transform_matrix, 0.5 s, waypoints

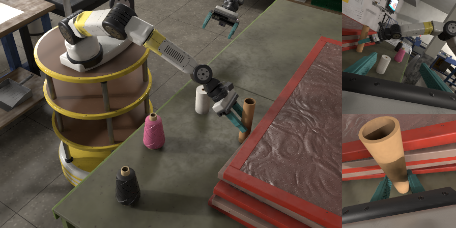R 921 -140 88, 74 9 -67, 12 -99 0, 40. L 600 186 235, 21 -97 -7, -95 -22 23, 110. Camera 1331 -1234 1158, -42 61 -67, 82 57 0
right matrix: 0.663 0.116 0.740 0.921 0.075 -0.993 0.088 -0.140 0.745 -0.003 -0.667 0.088; gripper: 0.040
left matrix: 0.239 -0.947 0.213 0.600 -0.017 -0.224 -0.974 0.186 0.971 0.229 -0.070 0.235; gripper: 0.110

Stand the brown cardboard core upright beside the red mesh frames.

right matrix: 0.663 0.115 0.739 0.920 0.075 -0.993 0.087 -0.140 0.745 -0.003 -0.668 0.079; gripper: 0.037
left matrix: 0.238 -0.948 0.213 0.600 -0.018 -0.224 -0.974 0.186 0.971 0.228 -0.070 0.235
